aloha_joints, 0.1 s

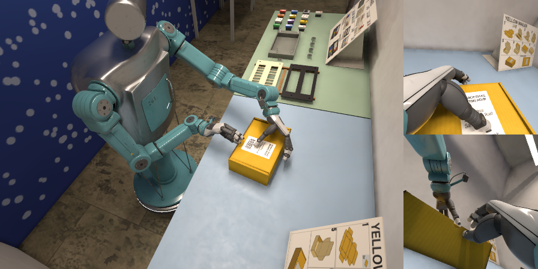R joints 18 1 -56 97 87 71 -87, 512 -29 856, 89 -15 -42, 38 -23 89, 23, tips 15 39 124, 21 82 128, 5 72 126. L joints 60 5 -34 63 57 -58 39, 648 -38 857, -20 -77 -61, -98 10 19, 96, tips 15 12 123, 21 -106 124, 4 -106 125. Torso joints 228. Base. Camera 688 -598 1590, -33 57 -75, 91 39 -11
[1.048, 0.082, -0.585, 1.098, 0.986, -1.005, 0.687, 1.00, 0.015, 0.012, 0.123, 0.021, -0.106, 0.124, 0.004, -0.106, 0.125, 0.309, 0.021, -0.983, 1.687, 1.516, 1.240, -1.520, 0.24, 0.015, 0.039, 0.124, 0.021, 0.082, 0.128, 0.005, 0.072, 0.126, 0.228, 0.000, 0.000, 0.000]

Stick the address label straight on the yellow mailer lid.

[1.043, 0.084, -0.584, 1.099, 0.986, -1.003, 0.685, 1.00, 0.015, 0.013, 0.123, 0.021, -0.106, 0.124, 0.004, -0.106, 0.125, 0.310, 0.021, -0.983, 1.686, 1.516, 1.240, -1.519, 0.24, 0.015, 0.039, 0.124, 0.022, 0.082, 0.128, 0.005, 0.071, 0.126, 0.228, 0.000, 0.000, 0.000]
